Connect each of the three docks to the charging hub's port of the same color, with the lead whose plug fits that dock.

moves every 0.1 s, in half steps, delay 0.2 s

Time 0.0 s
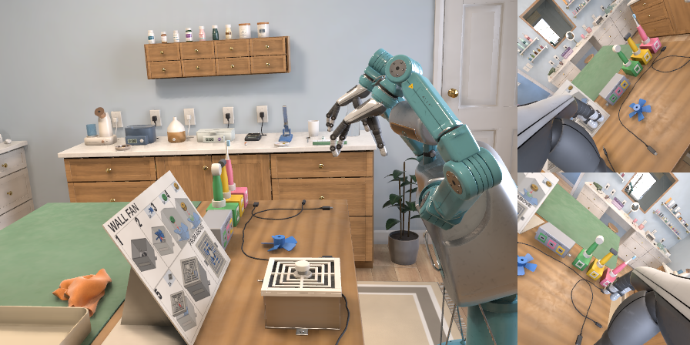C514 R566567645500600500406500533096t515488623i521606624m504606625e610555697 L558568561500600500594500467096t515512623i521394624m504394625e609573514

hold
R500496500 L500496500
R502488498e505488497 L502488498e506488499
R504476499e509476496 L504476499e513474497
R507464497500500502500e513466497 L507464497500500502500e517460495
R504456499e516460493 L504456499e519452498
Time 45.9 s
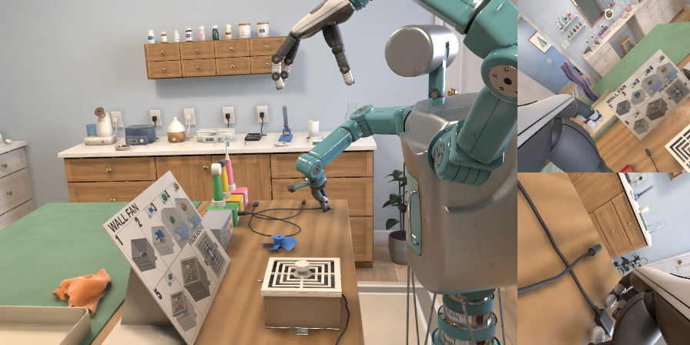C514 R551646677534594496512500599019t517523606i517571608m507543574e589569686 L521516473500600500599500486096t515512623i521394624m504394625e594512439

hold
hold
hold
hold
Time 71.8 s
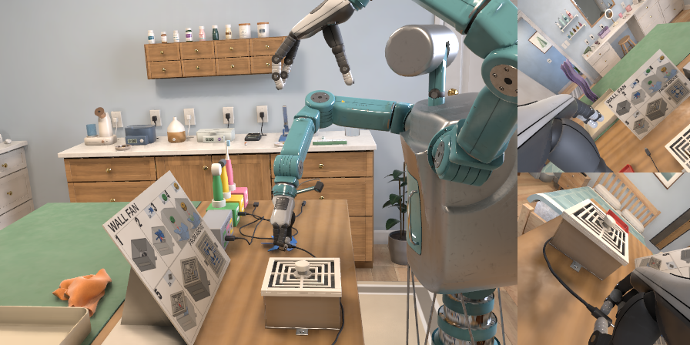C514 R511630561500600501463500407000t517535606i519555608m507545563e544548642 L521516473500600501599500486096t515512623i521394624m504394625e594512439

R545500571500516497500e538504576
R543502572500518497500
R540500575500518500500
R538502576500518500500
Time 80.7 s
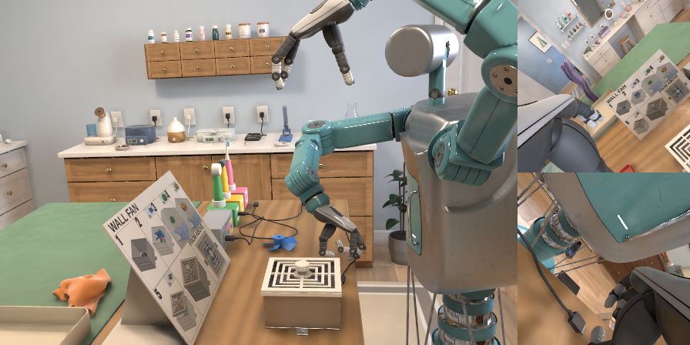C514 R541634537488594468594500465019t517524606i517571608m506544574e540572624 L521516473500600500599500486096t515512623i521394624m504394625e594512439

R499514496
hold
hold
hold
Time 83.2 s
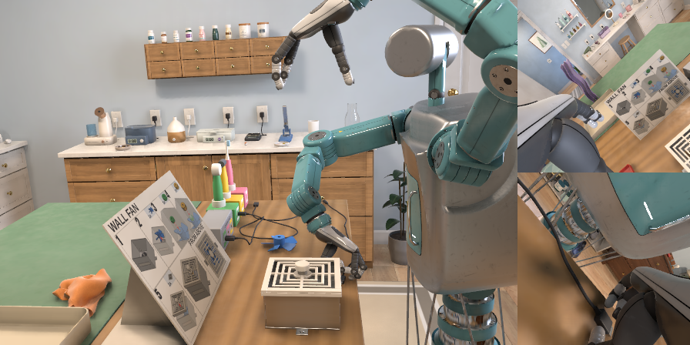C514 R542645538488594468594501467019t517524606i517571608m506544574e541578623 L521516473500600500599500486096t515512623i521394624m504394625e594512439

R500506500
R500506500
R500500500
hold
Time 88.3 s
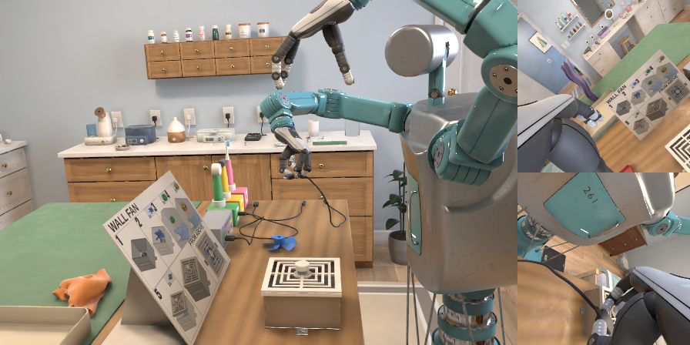C514 R515586584473593477563499423006t518532607i520560608m506545563e558548665 L521516473500600501599500486096t515512623i521394624m504394625e594512439

R487488614500532500500t502518491i500483489e562498554
R487506614500532500500
R484526611500532500500t503518490
R482550600500532500500t502516491i503484490
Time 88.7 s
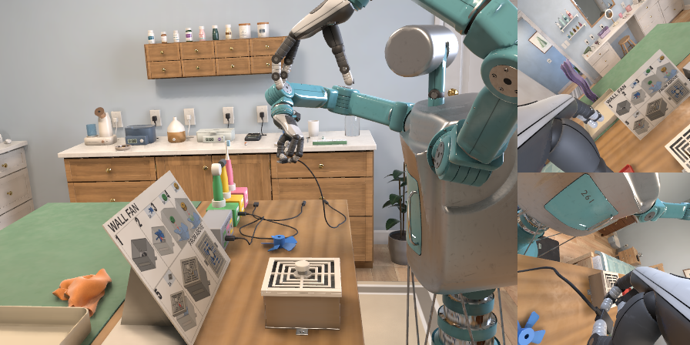C514 R512583607468593483544499410006t517532607i519560608m506545563e572549677 L521516473500600501599500486096t515512623i521394624m504394625e594512439

R477570584500532500500t502517490i503483489
R469588555502532499500t502514493i503487492e523528515
R459596525500532500500t501509495i502491494m500501499e498524501
R451598491501532502500t500510495i501490494e481524491
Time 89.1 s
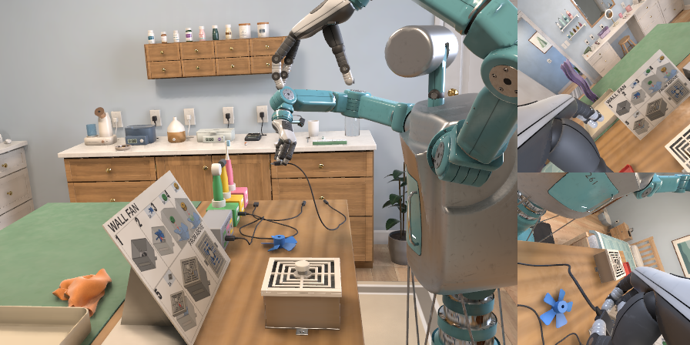C514 R508594627465593490522498403006t518532607i518560608m506545563e580556683 L521516473500600501599500486096t515512623i521394624m504394625e594512439

R448596463501530502500t501512494i500488493e464526482
R449590443501528502500t501514493i502486492m500500501e453524473
R453586436498524501500t501516492i503485491e448524466
R459582431500520503500t502517491i504483490
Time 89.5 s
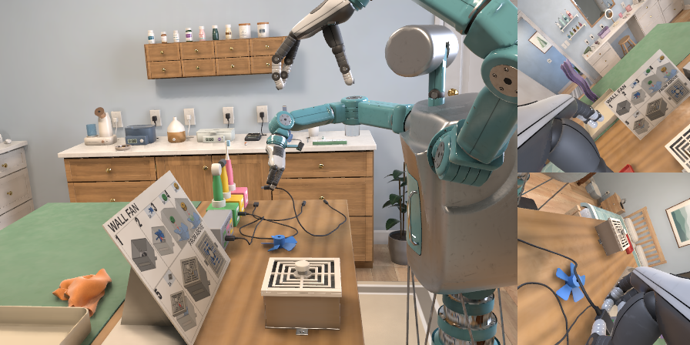C514 R498614625464593499500499400006t518532607i518560608m506546562e574561679 L521516473500600500599500486096t515512623i521394624m504394625e594512439

R463578430500514503500t502518490i503483489
R456568440498508501500
R446554457500506500500
R443534477
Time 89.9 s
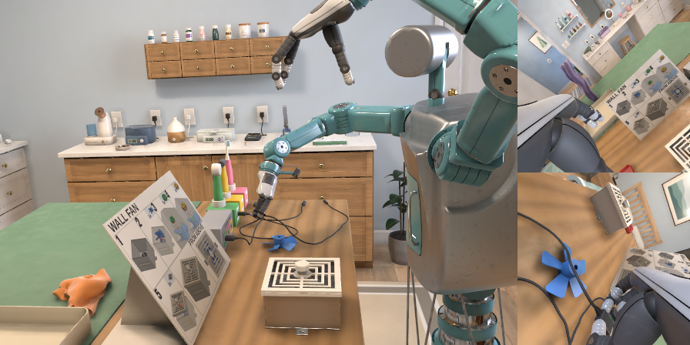C514 R489631612464593503487498401006t518532607i518560608m506546563e563567671 L521516473500600500599500486096t515512623i521394624m504394625e594512439

R447518492
R458508501
R471506501
Rt501516491i503484490
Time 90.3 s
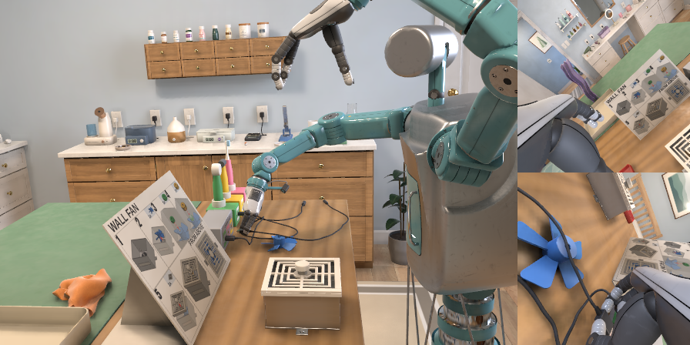C514 R478638608464593504485499401006t519532607i518560608m506546563e556572662 L521516473500600500599500486096t515512623i521394624m504394625e594512439

Rt500512494i502488493m500500499
Rt500508496i501491495
hold
hold
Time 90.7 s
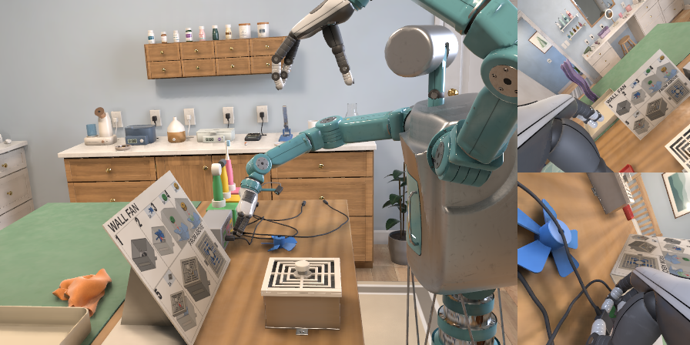C514 R476638608464593504486499401006t518532607i518560608m506546562e555573661 L521516473500600500599500486096t515512623i521394624m504394625e594512439

R496498501501496502500m500500501
R494498502504492502500e490494490
R493498500506488501500
R494498502507490500500
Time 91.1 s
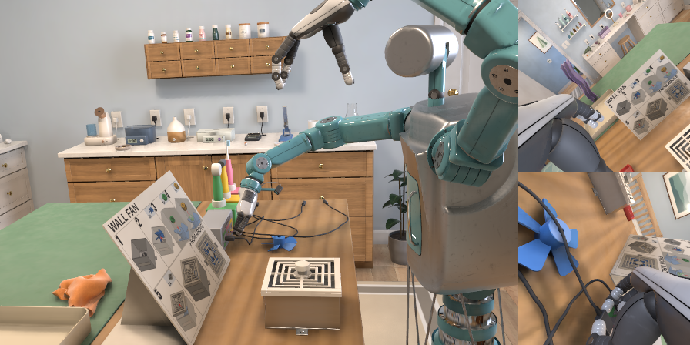C514 R475638608463593504488499401006t518532607i518560608m506546563e554573660 L521516473500600500599500486096t515512623i521394624m504394625e594512439

R496500501504494499500
R494500502
R493500500
R493498500
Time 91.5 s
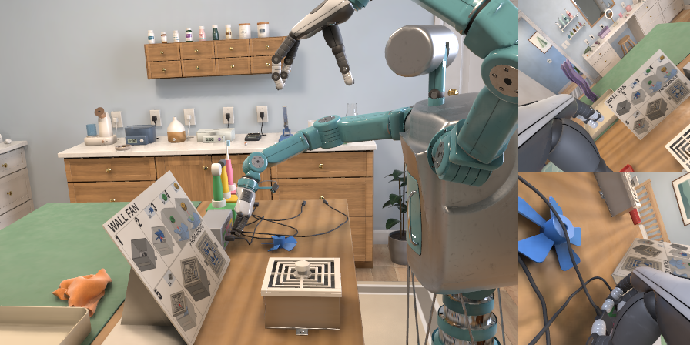C514 R474638609463593505493503400006t518532607i518560608m506546563e553572658 L521516473500600500599500486096t515512623i521394624m504394625e594512439

R491498502t500509495i502490494
R490498503t499511494i502489493
Rt499513493i503487492
Rt499515493i503486492
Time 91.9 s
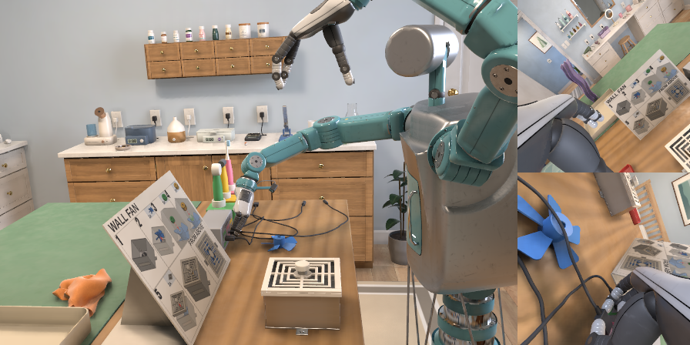C514 R473638609463593505493503400006t519532607i518560608m506546563e552573657 L521516473500600500599500486096t515512623i521394624m504394625e594512439

Rt499516491i503484490
Rt500518490i501483489
hold
hold
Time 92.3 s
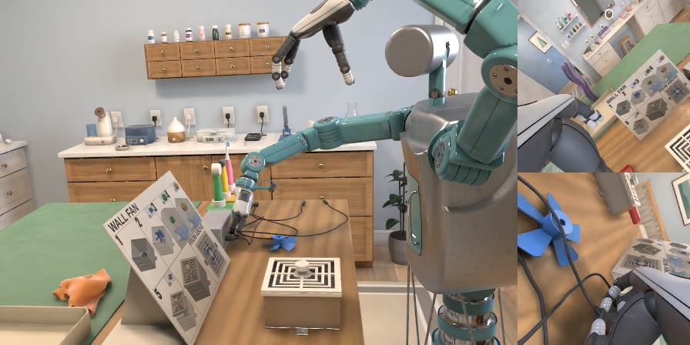C514 R473638609463593505493503400006t519532607i519560608m506546563e552573657 L521516473500600500599500486096t515512623i521394624m504394625e594512439

R494500502498500501500
R490500503
R488500504497500502500
R488498504496500501500
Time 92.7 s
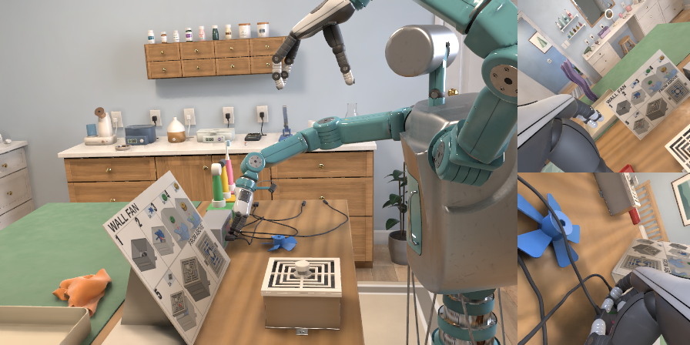C514 R473638609463593504494502400006t519532607i519560608m506546563e552573657 L521516473500600500599500486096t515512623i521394624m504394625e594512439

R486498505
R487500502
R487500502
R488498504
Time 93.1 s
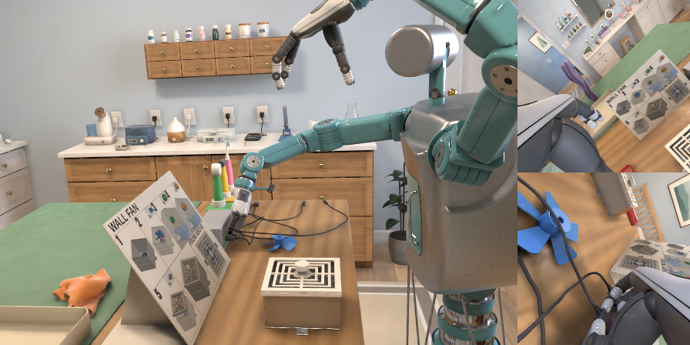C514 R471638609463593502494500400006t519532607i519560608m506546563e552574656 L521516473500600500599500486096t515512623i521394624m504394625e594512439

R488500504
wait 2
R492500503
R496500501
R502500499
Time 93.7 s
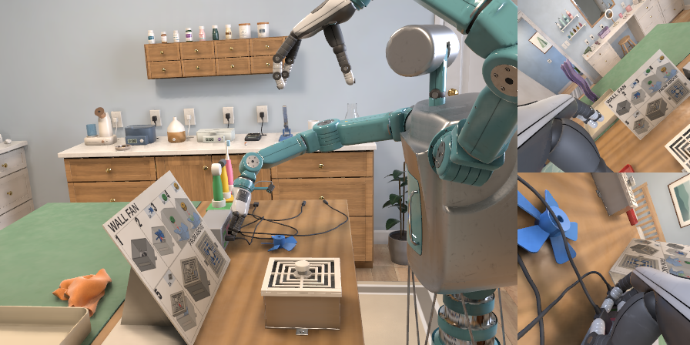C514 R471638609463593502494500400006t520532607i519560608m506546563e551574656 L521516473500600500599500486096t515512623i521394624m504394625e594512439

R506500498
R510500497
R510500497500500500500
R508500497
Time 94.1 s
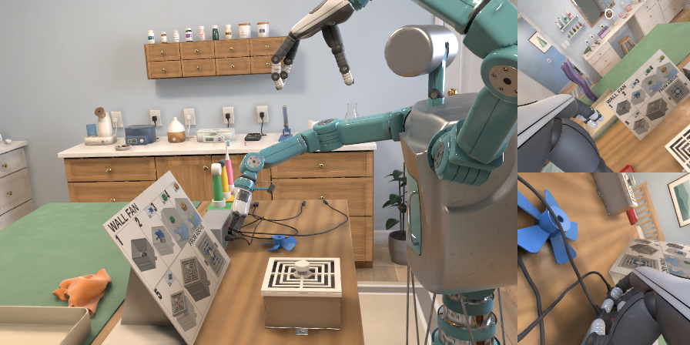C514 R472638609462593503493500400006t518532607i519560608m506546563e552574657 L521516473500600500599500486096t515512623i521394624m504394625e594512439

R505500496
hold
hold
hold
R500500500500500500500
